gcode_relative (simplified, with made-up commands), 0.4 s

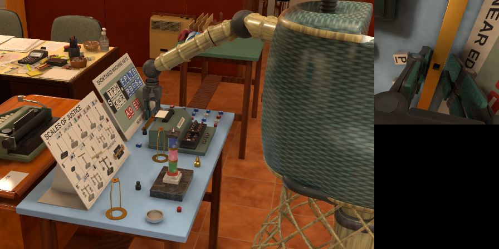R 861 -537 22, -1 0 -100, 99 16 -1, 30. Base. Camera -141 1404 997, 35 -83 -42, -92 -40 3

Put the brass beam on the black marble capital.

G91 G1 X-0.6 Y-0.5 Z-4.5
